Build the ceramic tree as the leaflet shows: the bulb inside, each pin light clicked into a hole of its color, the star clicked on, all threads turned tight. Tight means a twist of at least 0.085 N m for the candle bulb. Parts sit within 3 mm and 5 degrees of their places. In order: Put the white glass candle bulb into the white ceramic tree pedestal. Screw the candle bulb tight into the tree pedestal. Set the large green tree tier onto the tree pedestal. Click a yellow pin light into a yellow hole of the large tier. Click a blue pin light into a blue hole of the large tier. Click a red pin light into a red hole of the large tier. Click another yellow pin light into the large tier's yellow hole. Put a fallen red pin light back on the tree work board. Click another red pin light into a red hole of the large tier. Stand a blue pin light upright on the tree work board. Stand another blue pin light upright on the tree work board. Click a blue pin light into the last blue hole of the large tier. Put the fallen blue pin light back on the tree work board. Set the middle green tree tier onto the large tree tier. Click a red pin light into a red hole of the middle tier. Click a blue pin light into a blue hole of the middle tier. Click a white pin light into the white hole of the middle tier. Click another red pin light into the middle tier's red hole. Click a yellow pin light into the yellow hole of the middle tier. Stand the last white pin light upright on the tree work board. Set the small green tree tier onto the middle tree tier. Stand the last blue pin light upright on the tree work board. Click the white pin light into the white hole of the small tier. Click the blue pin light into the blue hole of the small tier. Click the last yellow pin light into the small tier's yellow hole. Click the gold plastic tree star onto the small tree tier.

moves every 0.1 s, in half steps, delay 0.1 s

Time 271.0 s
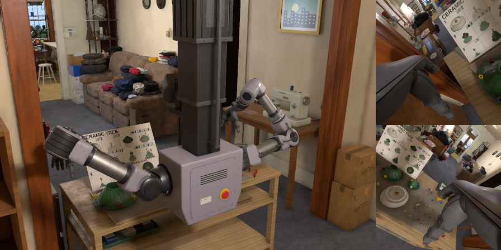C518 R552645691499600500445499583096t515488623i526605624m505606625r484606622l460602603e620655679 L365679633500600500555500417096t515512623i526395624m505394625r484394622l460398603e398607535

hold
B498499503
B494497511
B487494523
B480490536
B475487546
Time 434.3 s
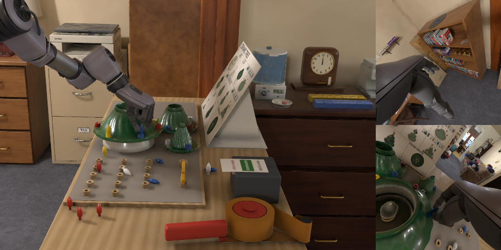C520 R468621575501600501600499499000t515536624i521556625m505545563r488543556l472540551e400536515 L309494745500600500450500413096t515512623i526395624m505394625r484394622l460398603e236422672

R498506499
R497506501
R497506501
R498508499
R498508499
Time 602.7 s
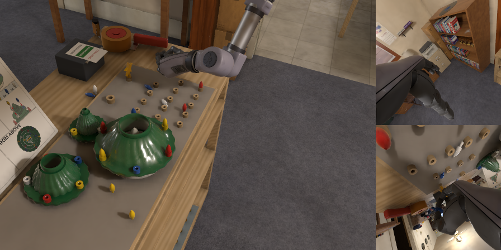C545 R493660488457506590426555461002t515533608i522556610m505545565r488542557l472540552e567579490 L597536255500600500560500580096t515512623i526395624m505394625r484394622l460398603e678464318

R539502474463492520500
R537502474461492518500
R535502476463492514500
R533504474461494512500
R534506472459494510500
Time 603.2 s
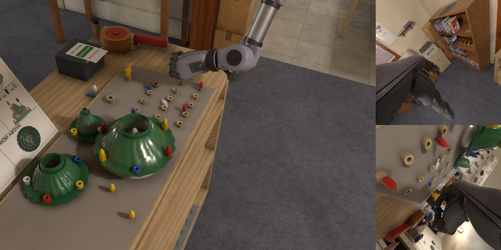C545 R502661481450525583423529444002t515533608i522556610m505545565r488542557l472540552e574575492 L597536255500600500560500580096t515512623i526395624m505394625r484394622l460398603e678464318

R532508472458494508500
R533510474458492504500
R529512474460494502500
R527514476460496498500
R523518479460496496500
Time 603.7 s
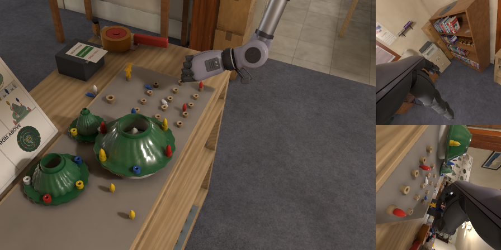C545 R511664472443552564425499434002t515533608i522555610m505545565r488542557l472540552e579569494 L597536255500600500560500580096t515512623i526395624m505394625r484394622l460398603e678464318

R515520487466496494500t501503499i500496498m500500501r500500501
R509522489472498494500
R504520494480498495500t501502499i500497498m500499501l500499501
R500516498m500499502r500500501
R498510502496500498500r500500502l500499502
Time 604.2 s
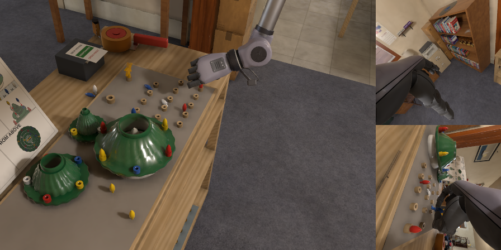C545 R514670469444568548426486434002t515533608i522556610m505544566r488542558l472539553e577569496 L597536255500600500560500580096t515512623i526395624m505394625r484394622l460398603e678464318

R500504500
hold
hold
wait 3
R502504498507500510500
R504510496513500517500
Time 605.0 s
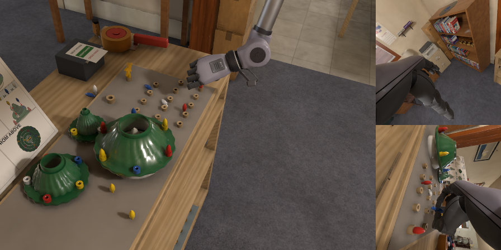C545 R514671469445569546426485434002t516532608i522555610m505544567r488542560l473538554e576569496 L597536255500600500560500580096t515512623i526395624m505394625r484394622l460398603e678464318

R506516494515498521500
R504516496517498523500
R504514496517500523500
R504514496515500521500
R504516498513500517500
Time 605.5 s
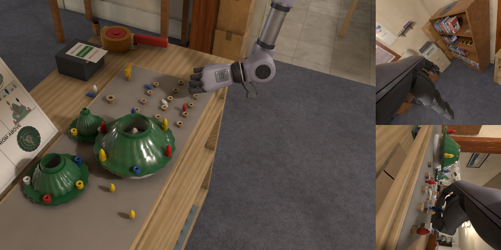C545 R515674468432549554430480431002t516532608i522555610m505544567r488542560l473538555e576580485 L597536255500600500560500580096t515512623i526395624m505394625r484394622l460398603e678464318

R502516498511500511500t501504499
R502514498506500506500i500496498
R500510498t501503499i500497499
R500506500
hold
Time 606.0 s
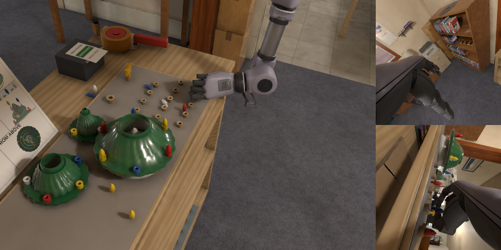C545 R515677468429541557432480429002t516533608i522556610m505544567r488542560l473538555e573584480 L597536255500600500560500580096t515512623i526395624m505394625r484394622l460398603e678464318

Ri500497498r500499500
hold
hold
hold
hold
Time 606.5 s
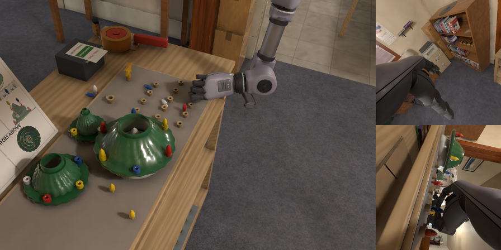C545 R515677468429541557432480430002t516533608i522555610m505544567r488541560l473538555e573584480 L597536255500600500560500580096t515512623i526395624m505394625r484394622l460398603e678464318

hold
R500502502502500504500
R500504502504500506500
R502506500504500508500
R502506502504500506500
R502508500504500504500
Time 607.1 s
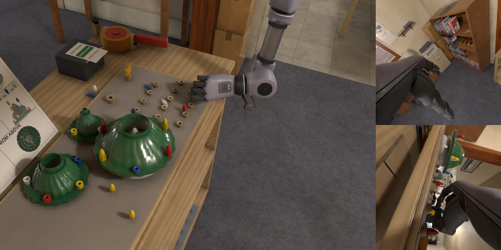C545 R515678468427536558433478429002t516533608i522555610m505544567r488541560l473538555e572586478 L597536255500600500560500580096t515512623i526395624m505394625r484394622l460398603e678464318

R502506500504502504500
hold
R500502500
hold
hold
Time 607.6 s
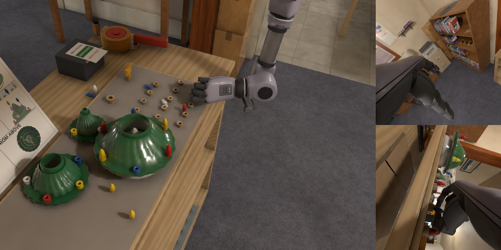C545 R516679468427534559433479429002t516533608i522555610m505544567r489541560l473538555e571588475 L597536255500600500560500580096t515512623i526395624m505394625r484394622l460398603e678464318

R500500500502500504500
R500500500504500506500
R500502498506500506500
R500502500506500506500
R502502498506500508500
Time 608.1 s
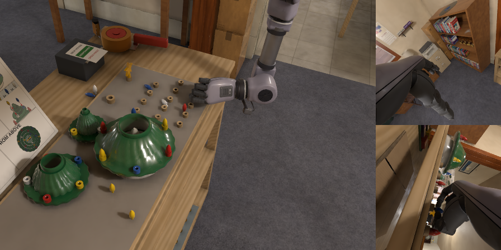C545 R516679468426529560434479428002t516533608i522555610m505544567r488541560l473538555e570590473 L597536255500600500560500580096t515512623i526395624m505394625r484394622l460398603e678464318

R502502498504500508500
hold
R500500500502500502500
hold
hold
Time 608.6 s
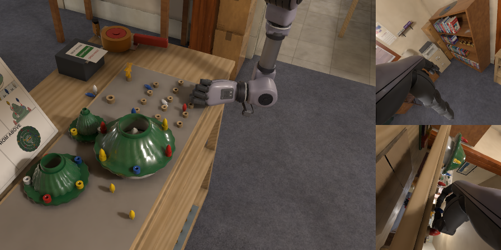C545 R516679468424524561435478427002t516533608i522555610m505544567r488541560l473538555e568592470 L597536255500600500560500580096t515512623i526395624m505394625r484394622l460398603e678464318

Rt500502499i500498499
Rt500501500i500499500
Rt500499500i500501500
hold
Rt500499500i500501500
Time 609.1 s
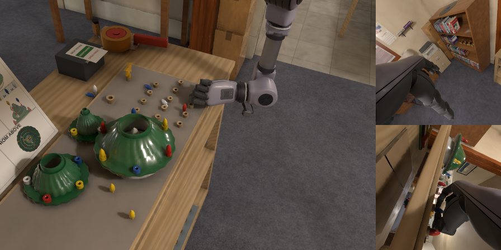C545 R516679468424524561435478427004t515531609i522557610m505544567r488541560l473538555e568592470 L597536255500600500560500580096t515512623i526395624m505394625r484394622l460398603e678464318

Rt500499500i500501500
Rt500497500i500503500
Rt500494500i501508500m500500502r500500502l500500501
Rt500492501i501510500m500500504r500499504l500499503
Rt500496500m500500505r500499504l500499504
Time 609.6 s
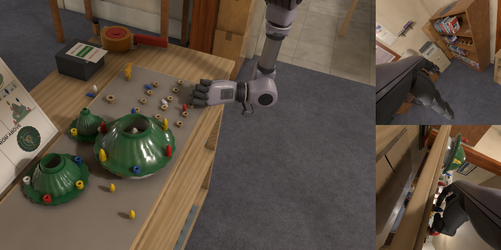C545 R516679468424524561435478427013t515526609i522564610m505544569r489541562l473538556e568592470 L597536255500600500560500580096t515512623i526395624m505394625r484394622l460398603e678464318

Rt500499500m500500504r500500503
Rm500500503r500500502l500500502
R500498500
R500490502r500500501l500500501
R500478502498500498500
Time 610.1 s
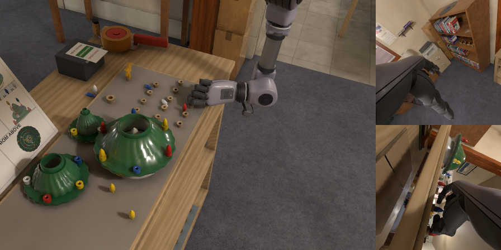C545 R516678468424524561435478427016t515525609i523568610m505543574r489540565l473538559e568592470 L597536255500600500560500580096t515512623i526395624m505394625r484394622l460398603e678464318

R500468502496500492500
R498458502489500487500
R496460502485500481500
R494464502481498479500
R494468502479498477500
